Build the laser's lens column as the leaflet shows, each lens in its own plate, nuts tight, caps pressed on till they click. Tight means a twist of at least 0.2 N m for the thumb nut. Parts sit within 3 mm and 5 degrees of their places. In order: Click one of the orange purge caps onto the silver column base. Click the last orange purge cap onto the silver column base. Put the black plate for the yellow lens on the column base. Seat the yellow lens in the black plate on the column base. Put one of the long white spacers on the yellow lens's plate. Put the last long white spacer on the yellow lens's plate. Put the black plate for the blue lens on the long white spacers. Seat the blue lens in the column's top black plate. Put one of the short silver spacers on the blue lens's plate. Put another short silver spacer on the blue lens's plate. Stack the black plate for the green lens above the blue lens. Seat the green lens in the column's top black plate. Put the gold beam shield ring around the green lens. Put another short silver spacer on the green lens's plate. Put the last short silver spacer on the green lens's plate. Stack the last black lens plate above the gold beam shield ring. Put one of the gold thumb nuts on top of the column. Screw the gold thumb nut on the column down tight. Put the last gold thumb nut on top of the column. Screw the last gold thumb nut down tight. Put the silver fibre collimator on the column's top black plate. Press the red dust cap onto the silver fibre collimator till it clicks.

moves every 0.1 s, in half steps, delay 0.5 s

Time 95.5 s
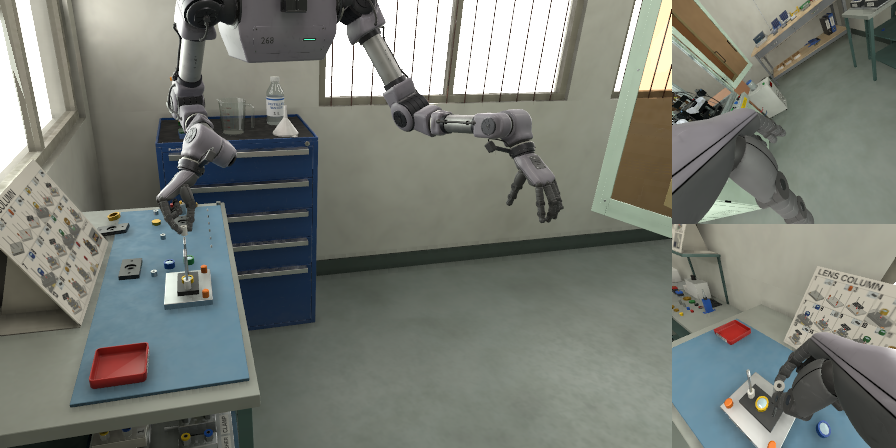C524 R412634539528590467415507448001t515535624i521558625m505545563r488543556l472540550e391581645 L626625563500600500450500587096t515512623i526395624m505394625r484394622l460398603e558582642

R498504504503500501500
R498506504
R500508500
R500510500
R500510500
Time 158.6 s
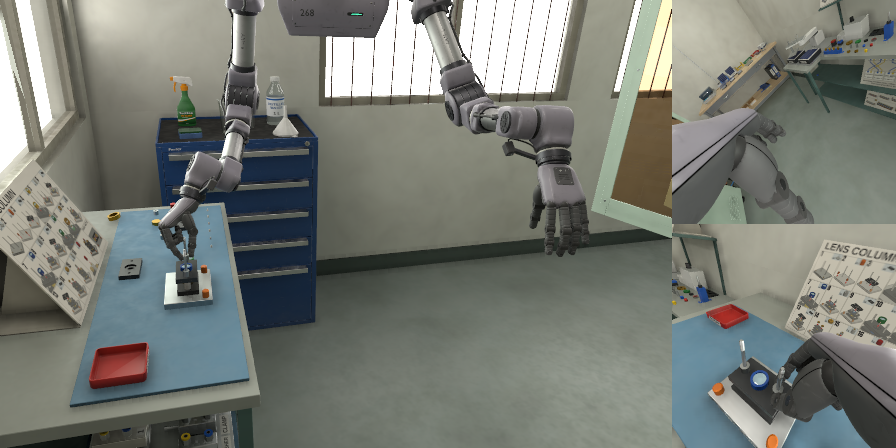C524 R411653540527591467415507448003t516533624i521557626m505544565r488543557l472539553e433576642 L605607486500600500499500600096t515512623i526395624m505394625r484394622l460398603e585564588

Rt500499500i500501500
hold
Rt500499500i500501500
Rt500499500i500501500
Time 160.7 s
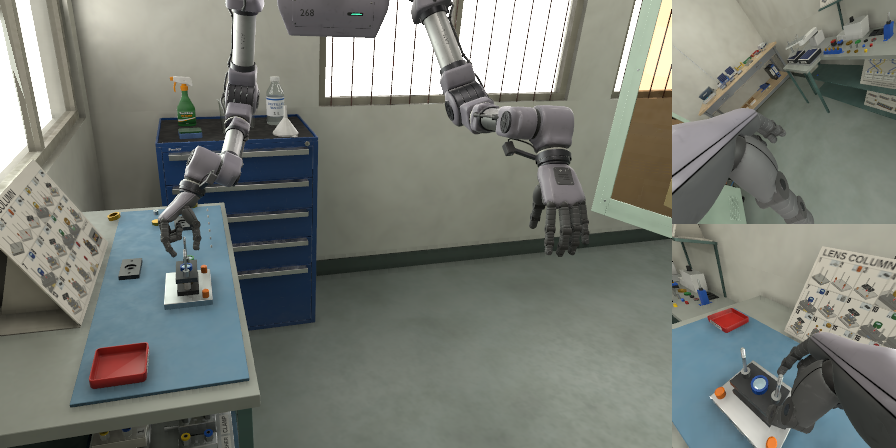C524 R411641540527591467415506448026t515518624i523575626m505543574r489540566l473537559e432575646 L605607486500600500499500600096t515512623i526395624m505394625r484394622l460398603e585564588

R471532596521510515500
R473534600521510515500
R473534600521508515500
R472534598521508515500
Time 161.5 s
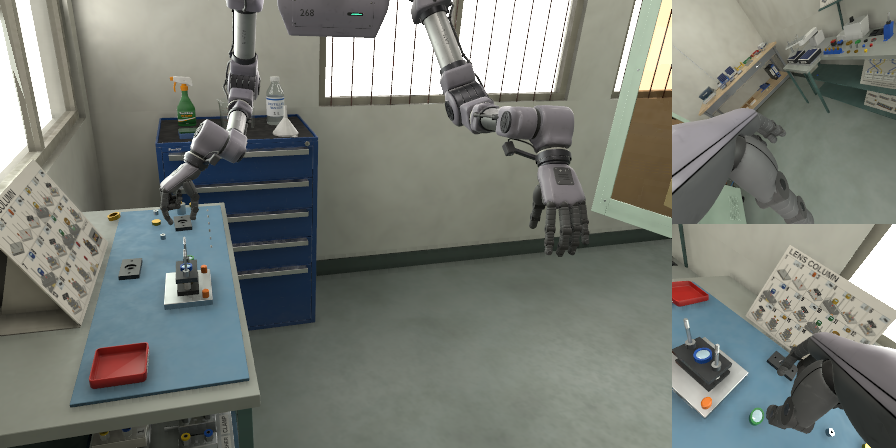C524 R402640571506599490409502459026t515518624i523575626m505543574r489540566l473537559e431567664 L605607486500600500499500600096t515512623i526395624m505394625r484394622l460398603e585564588

R471532594526510512500
R471532594525510513500
R471534596526510515500
R472534598527510514500
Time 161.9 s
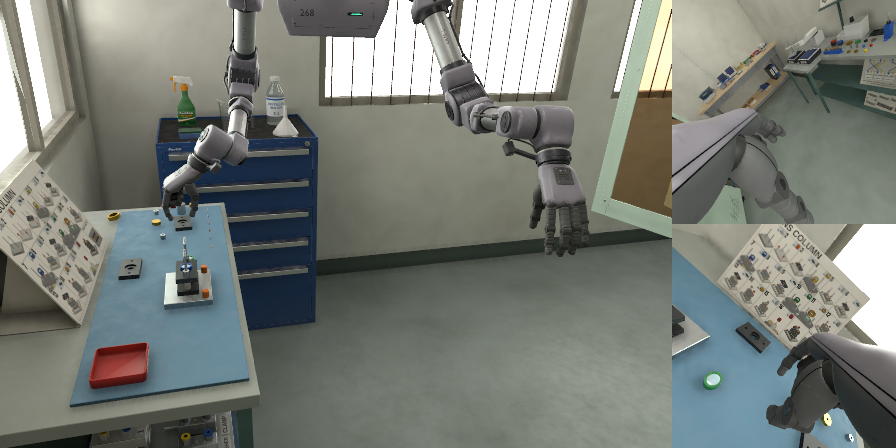C524 R395647592496600507406499466026t515518624i523575626m505543574r489540566l473537559e430563671 L605607486500600500499500600096t515512623i526395624m505394625r484394622l460398603e585564588

R477530583524510511500
R480524567518508510500
R488514538510504505500
R497504514
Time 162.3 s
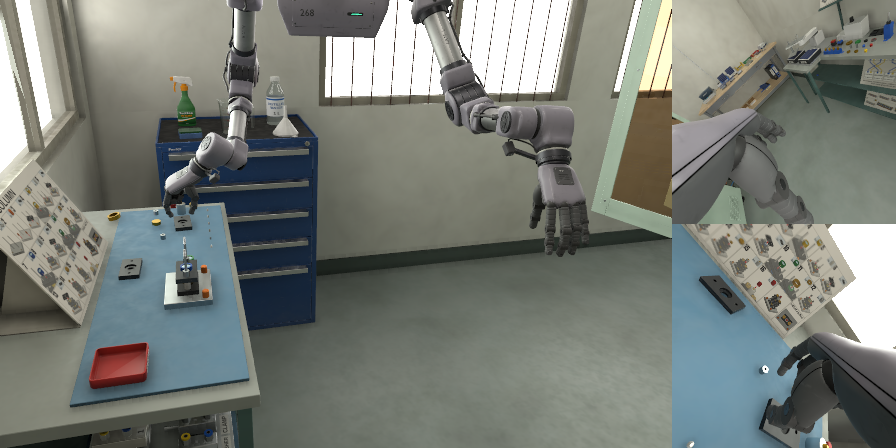C524 R389654613488596525404496473026t515518624i523575626m505543574r489540566l473537559e429561674 L605607486500600500499500600096t515512623i526395624m505394625r484394622l460398603e585564588

hold
hold
hold
R499510498t500497500i500504500
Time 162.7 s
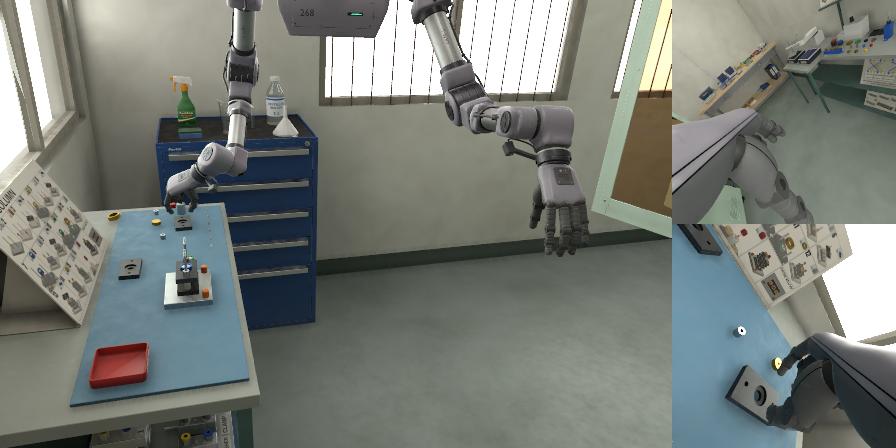C524 R384658628484591538403493477026t515518624i523575626m505543574r489540566l473537559e429561674 L605607486500600500499500600096t515512623i526395624m505394625r484394622l460398603e585564588

R500522500502502499500t500493500i501507500
R500528500t500490500i501510500
R500526500t500491500i501508500
R500532500
R500532500t500498500
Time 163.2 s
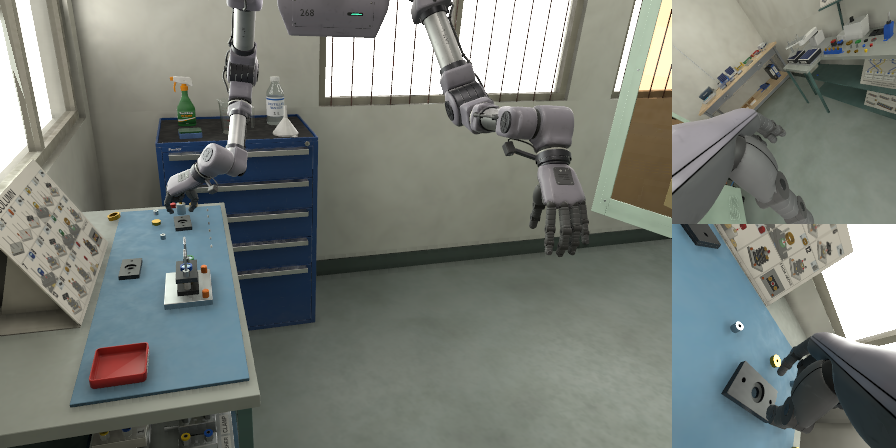C524 R384660628484591539403493477029t515517624i523576626m505543574r489540566l473537559e429561673 L605607486500600500499500600096t515512623i526395624m505394625r484394622l460398603e585564588

R501522497
R500508500
hold
hold
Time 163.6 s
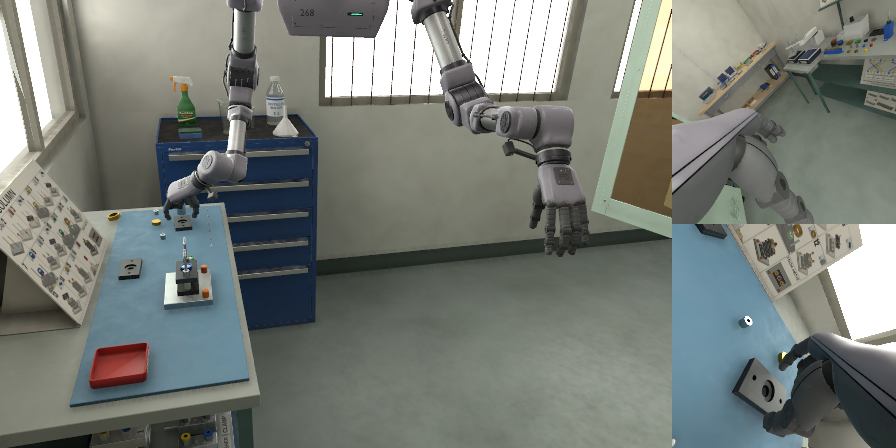C524 R384666628485591540403493478043t515507624i524585626m505543574r489540566l473537559e430564669 L605607486500600500499500600096t515512623i526395624m505394625r484394622l460398603e585564588

Rt501504500i500497500
Rt501505500i500496500
Ri500496500
Ri500495500
Rt501504500i500495500
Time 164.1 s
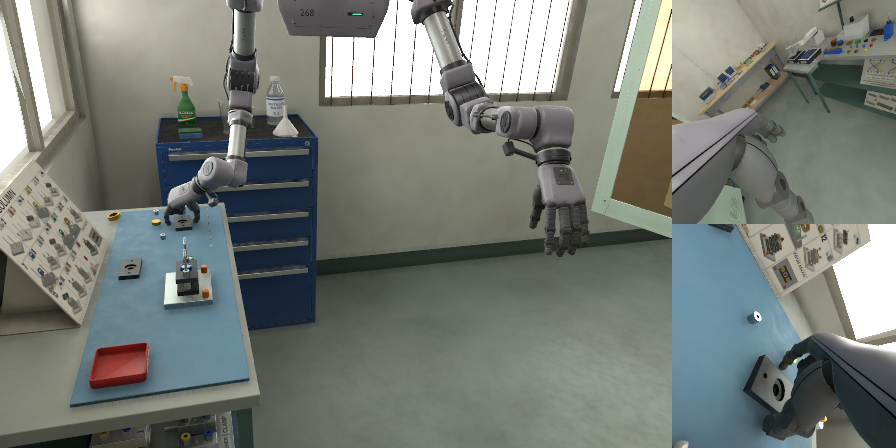C524 R384668628485591540403494478043t514507624i524586626m505543574r489540566l473537559e430565667 L605607486500600500499500600096t515512623i526395624m505394625r484394622l460398603e585564588

Ri500495500
Rt500504501i499495500
Rt500504501i499495500
Ri500499500
Rt501504500
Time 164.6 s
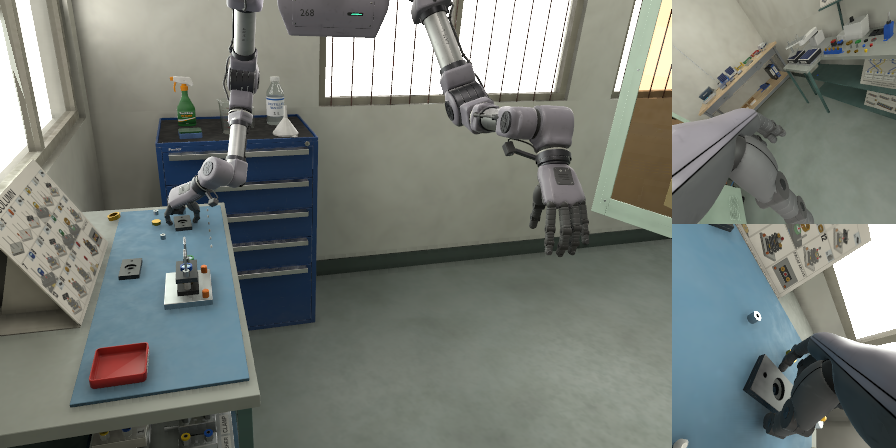C524 R385668628485591540403494478038t515509624i523580626m505543574r489540566l473537559e430565667 L605607486500600500499500600096t515512623i526395624m505394625r484394622l460398603e585564588

hold
Rt501504500
Rt501505500
hold
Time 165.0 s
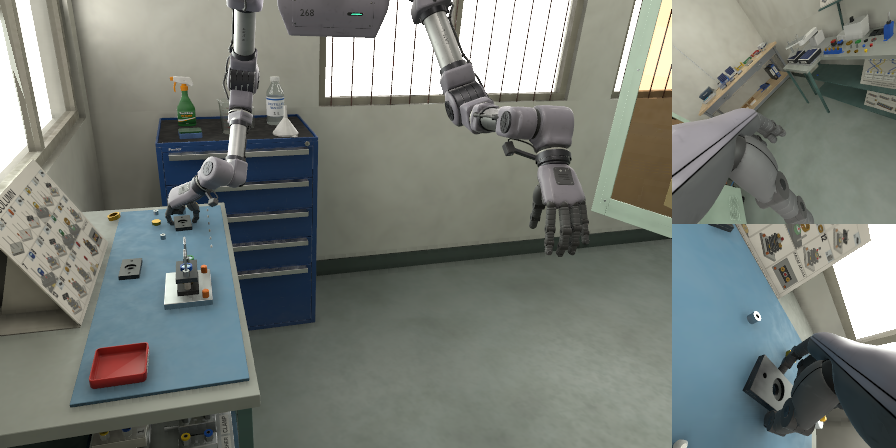C524 R384668628485591540403494478033t514511625i523576626m505543574r489540566l473537559e430565667 L605607486500600500499500600096t515512623i526395624m505394625r484394622l460398603e585564588

hold
Rt501505499i499494499
Rt502515498i499484497m500500498r500500498l500501498
Rt502525495i498475493m500500497r500500497l500500497
Rt503527494i498475492m500500497
Rt503528494i498474492m500500497r500500497l500500498
Rm500500497r500500497l500500498
R500498500t505527494m500500497l500500498
R500488500m500500497r500500497l500500498
R502474496
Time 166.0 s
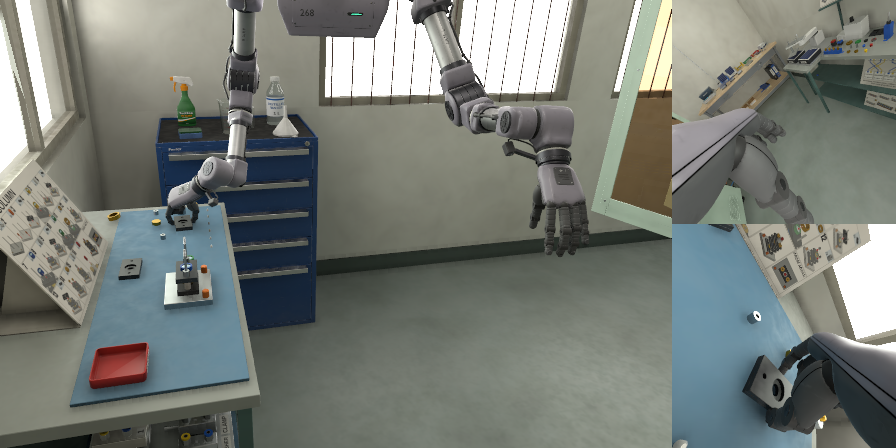C524 R384668628485591540403493478028t513516624i523574625m505544571r489540563l473538557e430565667 L605607486500600500499500600096t515512623i526395624m505394625r484394622l460398603e585564588

R506448480m500500497r500501497l500501498
R513430457500502500500
R519434429m500500497r500501498l500501498
R526448410
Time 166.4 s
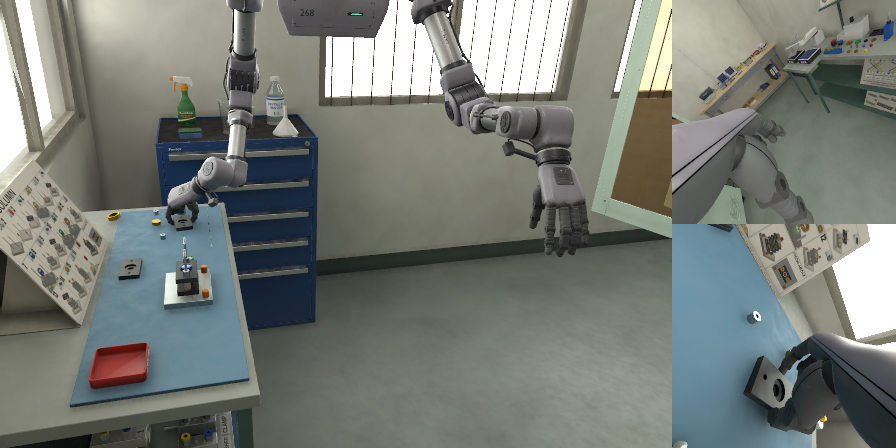C524 R384668628485591539403493478028t512516624i523573625m505544568r489540561l473538555e430565668 L605607486500600500499500600096t515512623i526395624m505394625r484394622l460398603e585564588

R530452401500502500500
R530454401500504500500m500501499r500501499l500501499
R528456402
R531458398503502501500
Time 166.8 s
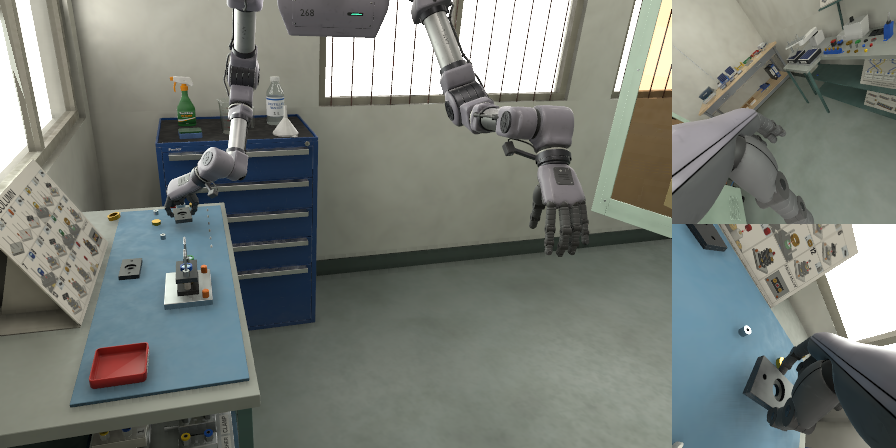C524 R387655620485591539403493479028t513516624i523574625m505544565r488541557l473539552e430563670 L605607486500600500499500600096t515512623i526395624m505394625r484394622l460398603e585564588

R531460398503502501500
R531462398500502500500
R530464401500502500500
R531466398500502500500
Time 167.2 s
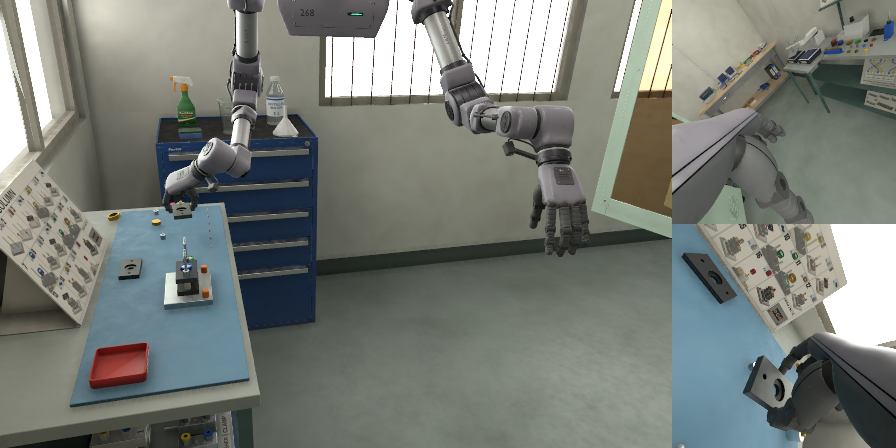C524 R393645599486591539402493481028t513516624i523574625m505544563r488542556l472540551e436570659 L605607486500600500499500600096t515512623i526395624m505394625r484394622l460398603e585564588

R530470397500502500500
R531472398500504500500
R531474398
R532476393499502498500
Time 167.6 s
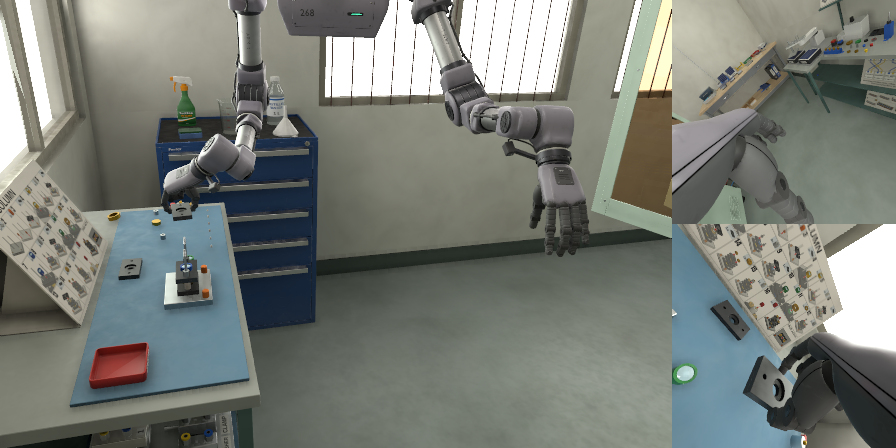C524 R400637578487590540402493482028t513516624i523574625m505545563r488542556l472540551e442576642 L605607486500600500499500600096t515512623i526395624m505394625r484394622l460398603e585564588

R532478393499502498500
R531482398t506527494r500501500l500501500
R527504415500502500500
R518528439
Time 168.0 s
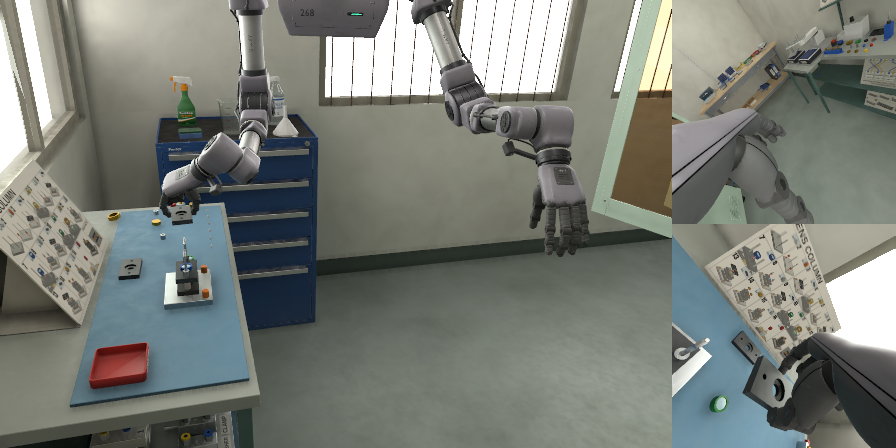C524 R405632559487590541402493484028t513516624i523574625m505545563r488542556l472540551e447578621 L605607486500600500499500600096t515512623i526395624m505394625r484394622l460398603e585564588

R510532468499502498500
R503520489
R500510500
hold
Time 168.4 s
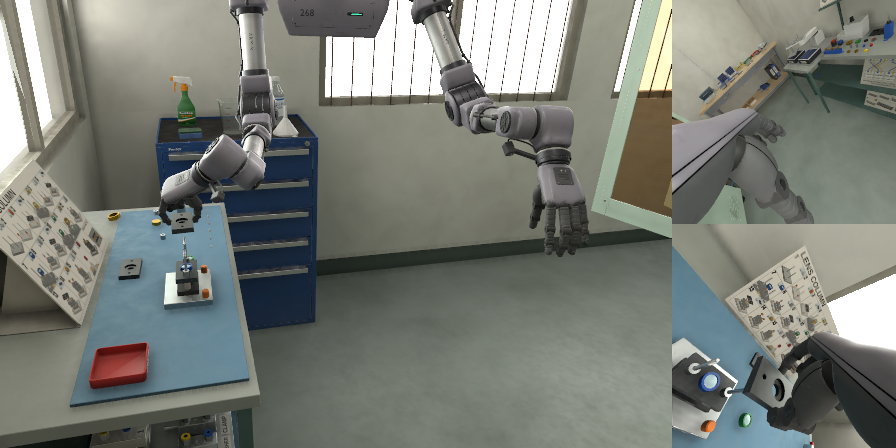C524 R412628537488590541401494485029t514516624i523574625m505545563r488543556l472540551e451575599 L605607486500600500499500600096t515512623i526395624m505394625r484394622l460398603e585564588

hold
hold
hold
R500502500
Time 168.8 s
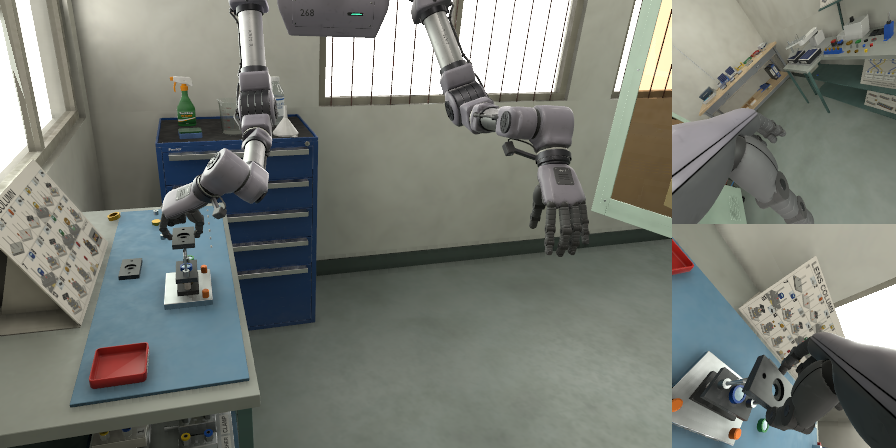C524 R414634531489590541401494487029t514515624i523574625m505545563r488543556l472541551e451573594 L605607486500600500499500600096t515512623i526395624m505394625r484394622l460398603e585564588

R500504500
R500506500498500501500
R500508500
R500508500
R500508500
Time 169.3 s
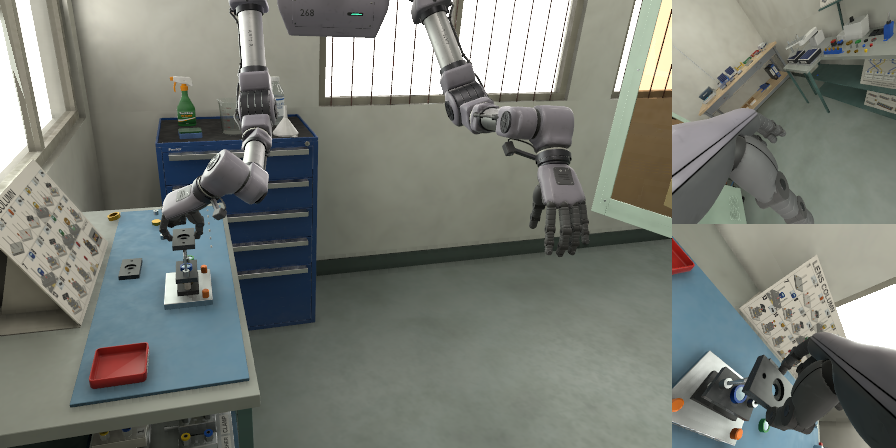C524 R414634531489591541401494487029t514515624i523574625m505545563r488543556l472541551e451573594 L605607486500600500499500600096t515512623i526395624m505394625r484394622l460398603e585564588

R500506500
R500504500
hold
hold
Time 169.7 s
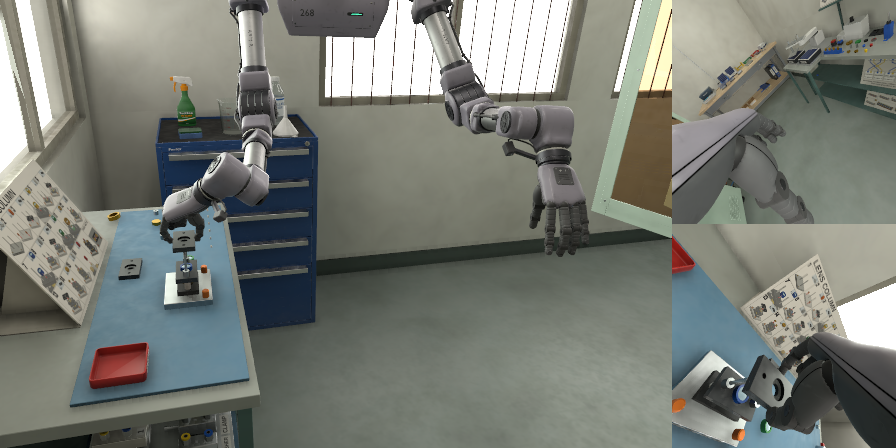C524 R414636531489591540401494487029t514516624i523574625m505545563r488543556l472541551e451573594 L605607486500600500499500600096t515512623i526395624m505394625r484394622l460398603e585564588

hold
R500524500
R500548500
R500558500
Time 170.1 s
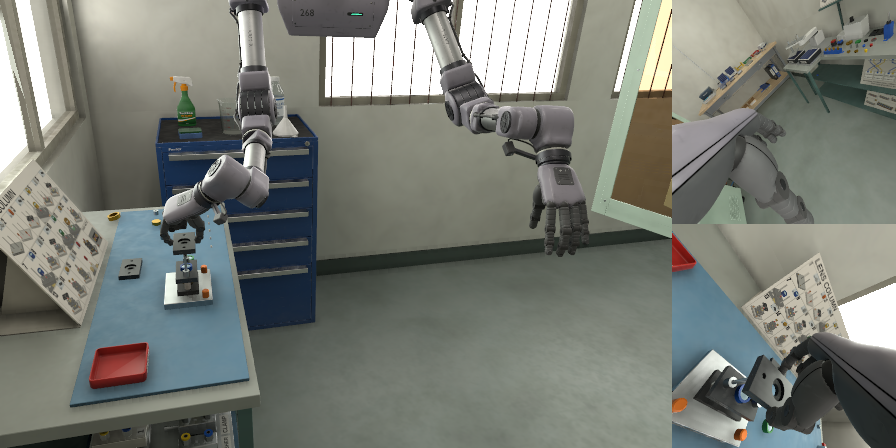C524 R414637531489591540401494487029t514516624i523574625m505545563r488543556l472541551e451573594 L605607486500600500499500600096t515512623i526395624m505394625r484394622l460398603e585564588

R499552498
R500534500
hold
Rt503527494
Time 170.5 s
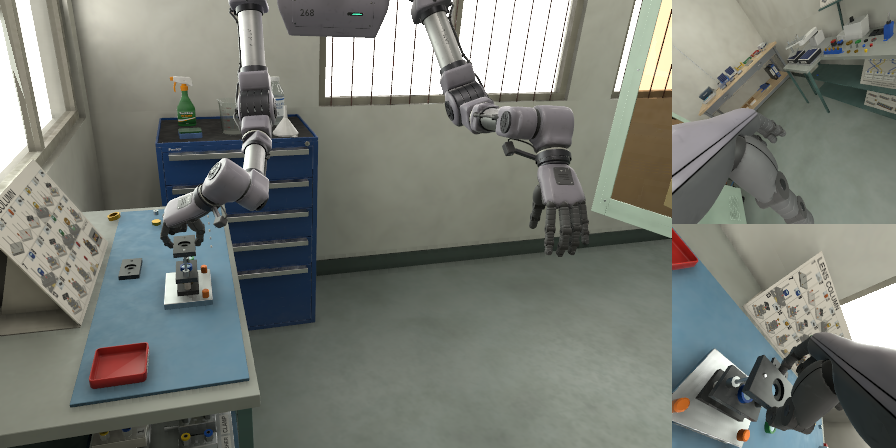C524 R414643531489591541401494487029t514516624i523574625m505545563r488543556l472541551e451572592 L605607486500600500499500600096t515512623i526395624m505394625r484394622l460398603e585564588

hold
hold
hold
hold
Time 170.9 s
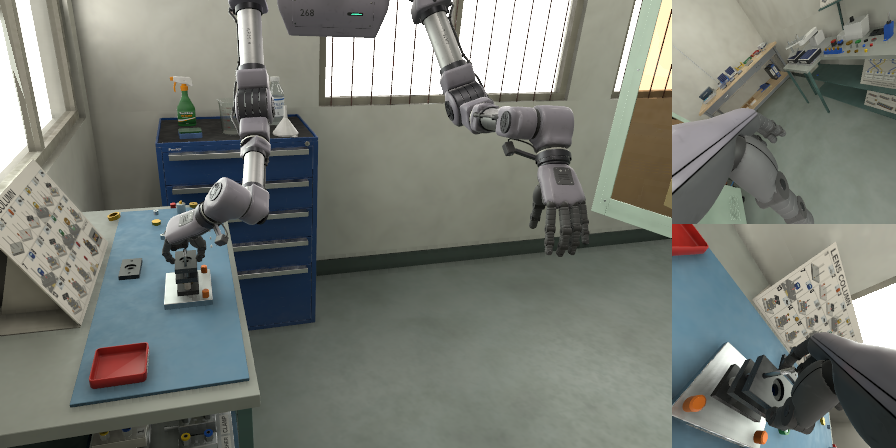C524 R414649531489591540401494487029t514515624i523574625m505545563r488543556l472541551e450571588 L605607486500600500499500600096t515512623i526395624m505394625r484394622l460398603e585564588

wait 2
R501500502t502514498i499487497
Rt499500500i500499500
Rt500499500i500501500
hold
Rt500499500i500500499
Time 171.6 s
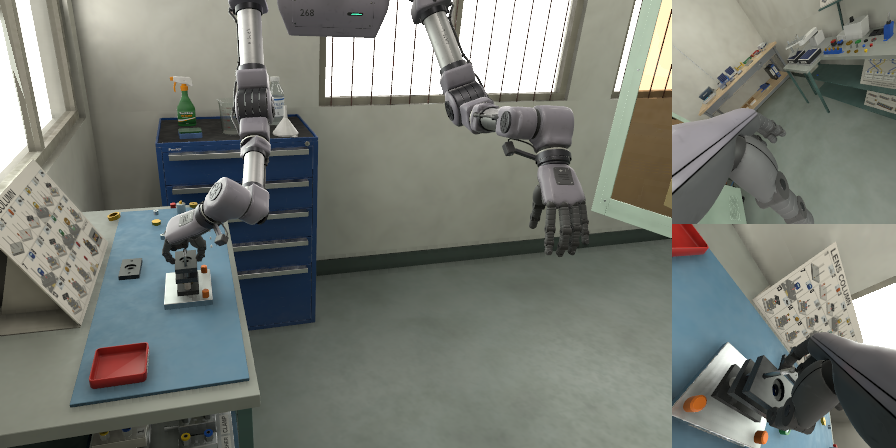C524 R414649531489591540401494487029t513516624i523574625m505545563r488543556l472541551e450571588 L605607486500600500499500600096t515512623i526395624m505394625r484394622l460398603e585564588

Ri500501500
Rt500495500i500504500m500500501
Rt501496500i501506501m500499505r500498504l500498504
Rt501498500i500504500m500500506r500499505l500499504
Rm500500506r500499505l500499504
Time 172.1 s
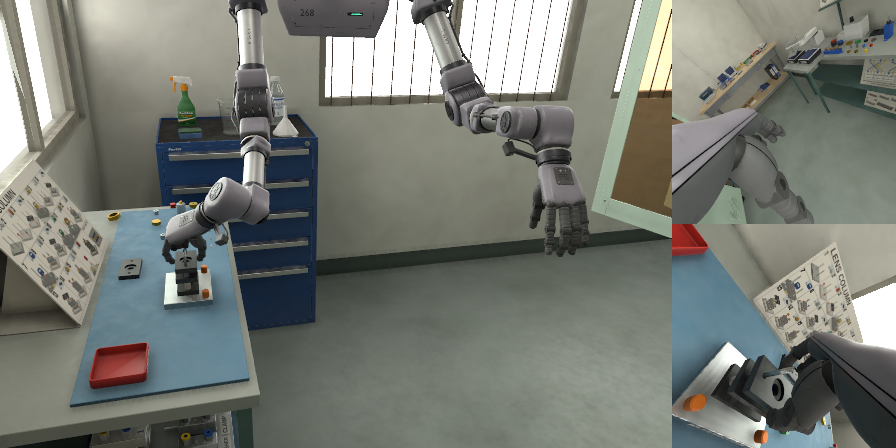C524 R414649531489591540401494487033t513513624i523576625m505545563r488543556l472541551e450571589 L605607486500600500499500600096t515512623i526395624m505394625r484394622l460398603e585564588

R500488500t501501500m500500506r500499505l500499504
R500468500t501501500m500499505r500499505l500499504
R500450500r500498504l500499504
R500436500m500500502l500499502
R497444511497492499500
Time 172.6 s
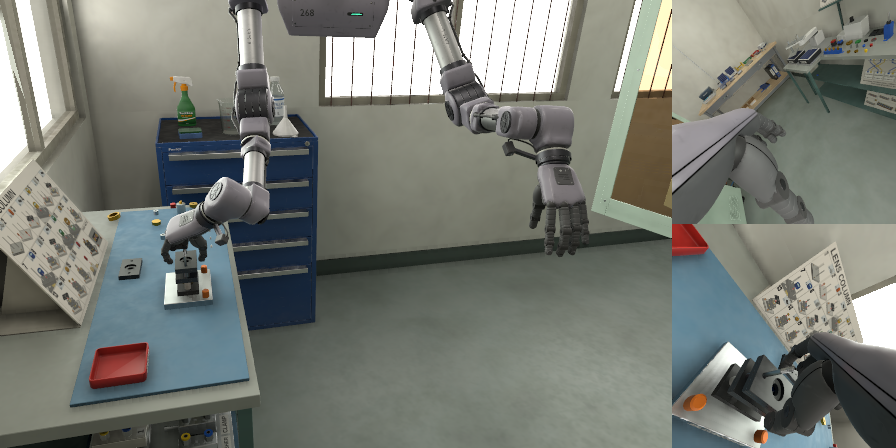C524 R414649531489591540401494487038t514510624i524581625m505544569r488542561l473539555e450571589 L605607486500600500499500600096t515512623i526395624m505394625r484394622l460398603e585564588

R493462530492482498500
R487494558486474497500
R483530574485474495500
R478556585485474495500
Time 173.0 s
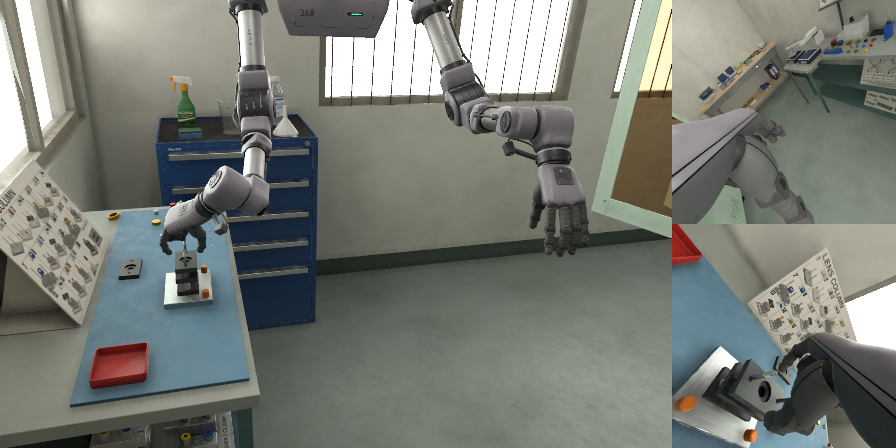C524 R414639531489591540401494487037t515511624i524581625m505543574r489540566l473538559e451573593 L605607486500600500499500600096t515512623i526395624m505394625r484394622l460398603e585564588

R479562584485474495500
R479562587484472493500
R478562585483470492500
R478556575483472492500
